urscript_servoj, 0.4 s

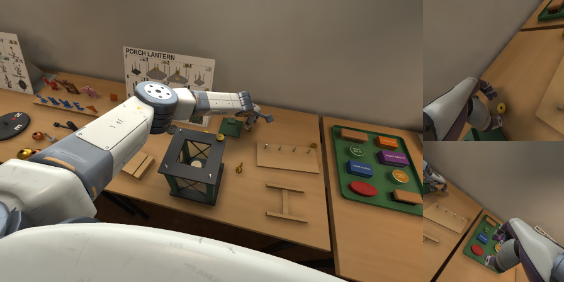R joints 86 101 -77 131 76 -65 35, 416 -407 1107, 0 0 -100, 100 -2 0, 22, tips 15 21 124, 15 73 125, 6 43 74, -10 40 66, -21 40 59. L joints 72 3 -108 46 61 -33 46, 695 -26 807, 0 0 -100, -93 36 0, 42, tips 15 -18 124, 24 -75 125, 6 -75 125, -10 -40 66, -22 -39 60. Torso joints 754. Base. Head 14 55. Camera 120 17 1455, 56 14 -82, 24 -97 0
servoj([1.5032, 1.7574, -1.3408, 2.2783, 1.3313, -1.1385, 0.6094]) # right
rq_move(196) # right
set_thumb([0.015, 0.021, 0.124]) # right
set_index([0.015, 0.073, 0.125]) # right
set_middle([0.006, 0.043, 0.074]) # right
set_ring([-0.010, 0.040, 0.066]) # right
set_little([-0.021, 0.040, 0.059]) # right
servoj([1.2550, 0.0469, -1.8907, 0.8114, 1.0606, -0.5747, 0.8018]) # left
rq_move(143) # left
set_thumb([0.015, -0.018, 0.124]) # left
set_index([0.024, -0.075, 0.125]) # left
set_middle([0.006, -0.075, 0.125]) # left
set_ring([-0.010, -0.040, 0.066]) # left
set_little([-0.022, -0.039, 0.060]) # left
set_torso([0.754])
set_base([0.000, 0.000, 0.0000])
set_head([0.2398, 0.9610])

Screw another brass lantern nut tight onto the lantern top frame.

set_middle([0.006, 0.044, 0.074]) # right
set_ring([-0.010, 0.040, 0.065]) # right
set_little([-0.021, 0.040, 0.060]) # right
servoj([1.2161, 0.0207, -1.8886, 0.7510, 1.0570, -0.5467, 0.7818]) # left
rq_move(145) # left
set_ring([-0.010, -0.040, 0.065]) # left
set_little([-0.021, -0.039, 0.060]) # left
set_base([0.000, 0.000, -0.0001])
